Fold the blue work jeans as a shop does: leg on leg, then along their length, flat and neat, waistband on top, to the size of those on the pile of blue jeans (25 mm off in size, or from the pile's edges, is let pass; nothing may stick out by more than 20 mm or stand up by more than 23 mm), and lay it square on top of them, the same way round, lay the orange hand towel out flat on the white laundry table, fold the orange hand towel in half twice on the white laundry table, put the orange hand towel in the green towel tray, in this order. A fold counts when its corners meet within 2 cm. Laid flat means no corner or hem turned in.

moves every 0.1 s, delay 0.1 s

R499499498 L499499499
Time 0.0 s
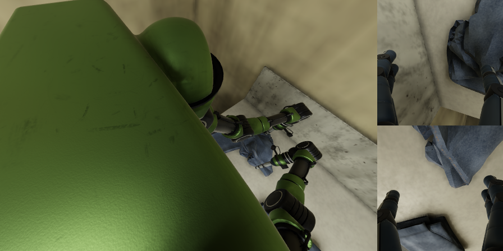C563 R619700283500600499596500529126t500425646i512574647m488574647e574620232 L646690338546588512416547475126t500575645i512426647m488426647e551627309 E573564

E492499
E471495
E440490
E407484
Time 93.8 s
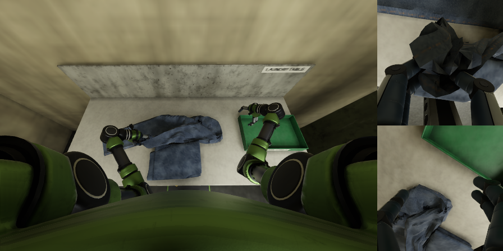C562 R599692366490599514556517419099t500441646i512558647m488557647e567647271 L419698322517598507592482534001t500508642i512489645m488491644e443652242 E500563

L474496487
hold
hold
hold
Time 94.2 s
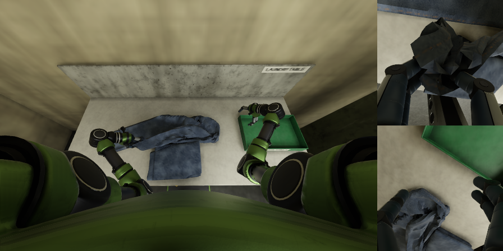C563 R599692366490599514556517419099t500441646i512558647m488557647e567647271 L410696317519598508592480533001t500508642i512489645m488491644e442652245 E500563

hold
hold
hold
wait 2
B504502500
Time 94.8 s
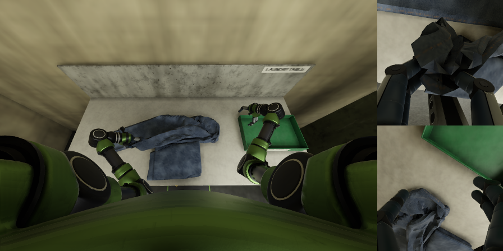C563 R599692366490599514556517419099t500441646i512558647m488557647e567647271 L410696317518598508592480533001t500508642i512489645m488491644e442652245 E500563

B515505500
B529510501
B539514501
B542516501
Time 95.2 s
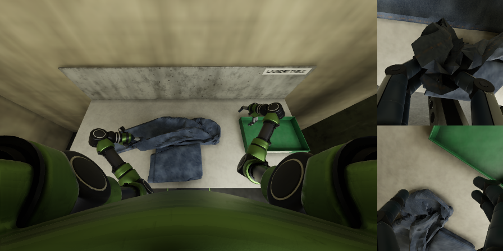C562 R599692368489598514556518419099t500441646i512558647m488557647e567647272 L409696319518598508592480533001t500508642i512489645m488491644e441652247 E500563

B538514501
B528510501
L501497493 B514505501
L503495490501500500500
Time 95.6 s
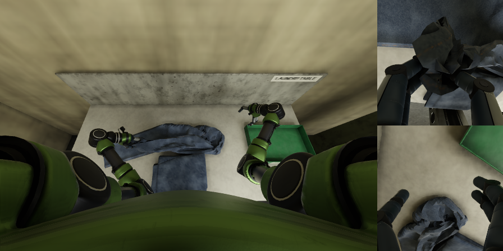C563 R600693364490599513556516419099t500441646i512558647m488557647e569647266 L410697315519598507592480534001t500508642i512489645m488491644e444652240 E500563

hold
hold
hold
hold
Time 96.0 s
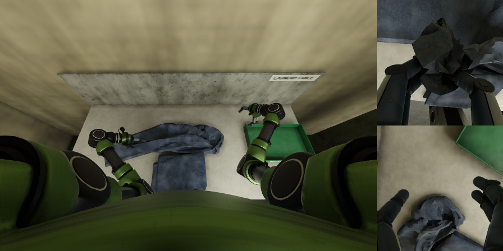C562 R599692367490598514556518419099t500441646i512558647m488557647e566647273 L409696318518598508592480533001t500508642i512489645m488491644e441652247 E500563

hold
hold
hold
hold
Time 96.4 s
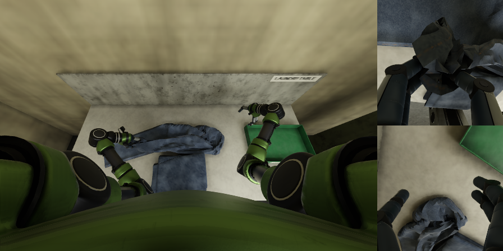C563 R599693366490599513556517419099t500441646i512558647m488557647e568647270 L410697317519598507592480533001t500508642i512489645m488491644e442652244 E500563

hold
hold
hold
hold
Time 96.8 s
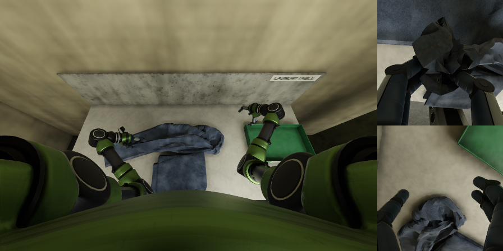C562 R599692366490599514556517419099t500441646i512558647m488557647e567647272 L410696318519598507592480533001t500508642i512489645m488491644e442652246 E500563

R496501500500498499500
R492503500499495499500
R485506501499492498500
R479509503498488497500 L500499498
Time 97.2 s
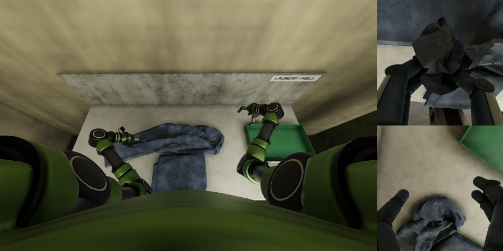C563 R598693366490599513559516421099t500441646i512558647m488557647e567647271 L410696317519598507592480533001t500508642i512489645m488491644e442652245 E500563

R473512506498485496500
R468514508497482496500
R465515509496480496500
R464516508496479496500
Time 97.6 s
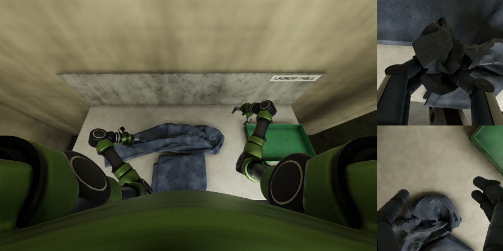C562 R589697369493599508572511431099t500441646i512558647m488557647e566646274 L410696317519598507592480533001t500508642i512489645m488491644e442652245 E500563

R463516508496479495500
R463516508497479495500
R466514508497481496500
R470513506497483497500
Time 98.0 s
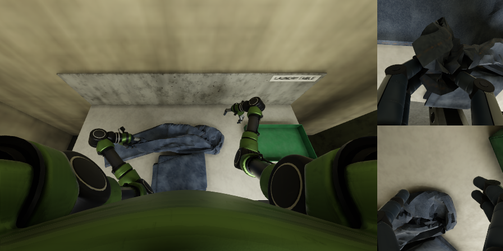C563 R577703372497600503587504450099t500441646i512558647m488557647e564645279 L410696317519598507592480533001t500508642i512489645m488491644e442652245 E500563

R477509504498487498500
R483507502499491498500
R490504501499494499500
hold
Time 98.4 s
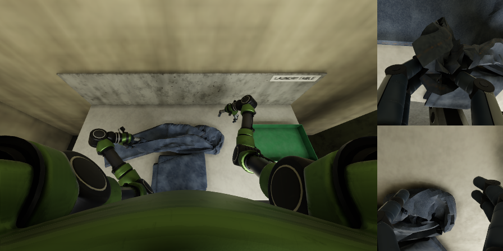C563 R570706373500600500593500463099t500441646i512558647m488557647e562643283 L410696317519598507592480533001t500508642i512489645m488491644e442652245 E500563

R498500499500499500500
R500499499
hold
hold
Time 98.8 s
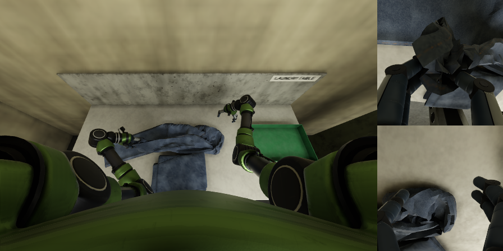C563 R569707374500600499594500465099t500441646i512558647m488557647e562643284 L410696317519598507592480533001t500508642i512489645m488491644e442652245 E500563

R500499499
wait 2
L498496504502500500500
L497492509504500500500
L495486518507501501500
L494480524509502501500
L494472531513503501500
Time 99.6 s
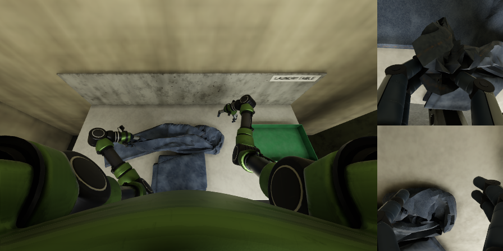C563 R569707374500600500594500465099t500441646i512558647m488557647e562643284 L409694320518598511592479533001t500508642i512489645m488491644e441652246 E500563

L495465534515503501500
L498460535517503501500
L501456535518504501500
L504453532518504501500
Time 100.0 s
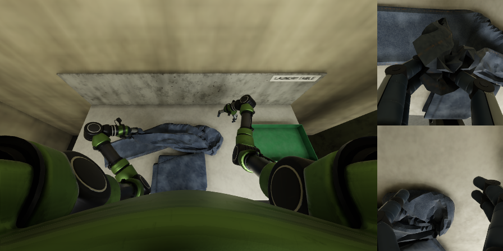C563 R569707373500600499594500465099t500441646i512558647m488557647e562643284 L408685331518595525594476526001t500508642i512489645m488491644e438652250 E500563

L506450530518504500500
L509448526517504500500
L511446523517505499500
L513446521517505499500
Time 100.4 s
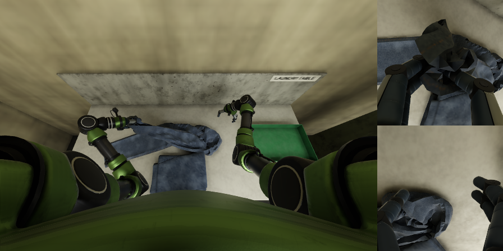C563 R569707373500600499594500465099t500441646i512558647m488557647e562643284 L409669342519589542595472517001t500508642i512489645m488491644e435651254 E500563

L515447519517505499500
L516448517516505499500
L517448515515505499500
L517447514515505498500
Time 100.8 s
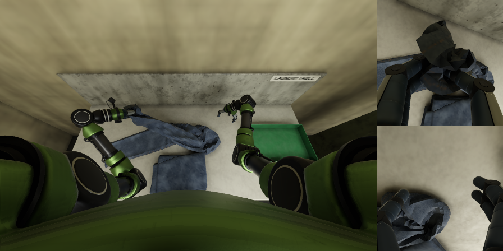C563 R569707373500600499594500465099t500441646i512558647m488557647e562643284 L414652350522580556595470506001t500508642i512489645m488491644e433651257 E500563

L517446514515505498500
L518446513514505498500
L520446512514506498500
L521446511514506498500
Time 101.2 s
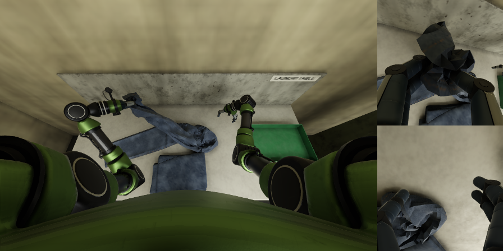C563 R569707373500600499594500465099t500441646i512558647m488557647e562643284 L420635355526570567595468496001t500508642i512489645m488491644e430650262 E500563

L521446510514506497500
L520445508513506497500
L520444508513506497500
L519444508513506498500
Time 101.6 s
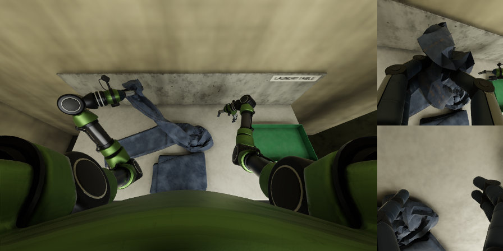C563 R569707373500600499594500465099t500441646i512558647m488557647e562643283 L427617359533558574593467485001t500508642i512489645m488491644e427648268 E500563

L519445509513506497500
L519445508512506497500
L519445508512506497500
L520445507512506497500
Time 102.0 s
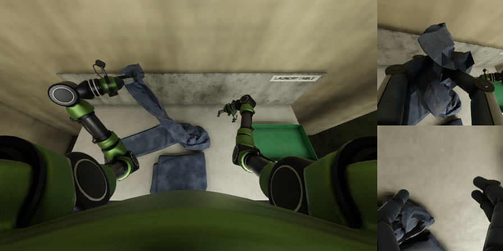C563 R569707373500600499594500465099t500441646i512558647m488557647e562643283 L433599363539547579591467474001t500508642i512489645m488491644e423645277 E500563

L521445506512506497500
L521446506512507497500
L522446507512507497500
L521446507512507496500
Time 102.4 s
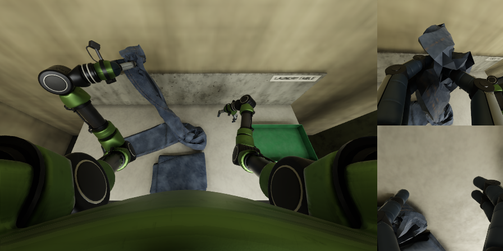C563 R569707373500600499594500465099t500441646i512558647m488557647e562643283 L440581366546535581588469464000t500508642i512489645m488492644e419640287 E500563

L520446507512507496500
L520445507511507496500
L521444506511508496500
L520444505511508496500
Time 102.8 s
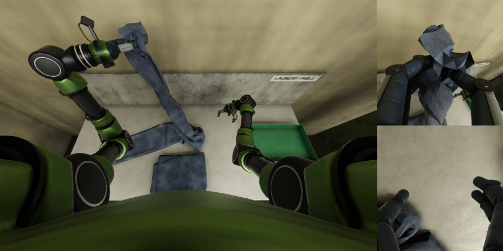C563 R569707373500600499594500465099t500441646i512558647m488557647e562643283 L447564369554523581583470453000t500508642i512489645m488492644e417633298 E500563

L520444503511508496500
L519444502511508496500
L519443501511508496500
L519443501511508496500
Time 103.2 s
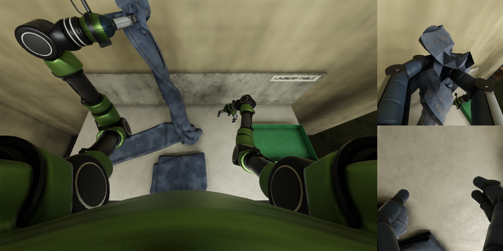C563 R569707373500600499594500465099t500441646i512558647m488557647e562643283 L454545371561512578578473443000t500508642i512489645m488492644e416623309 E500563

L519443500512508495500
L520444499511509495500
L520443498511509495500
L519443496511510496500
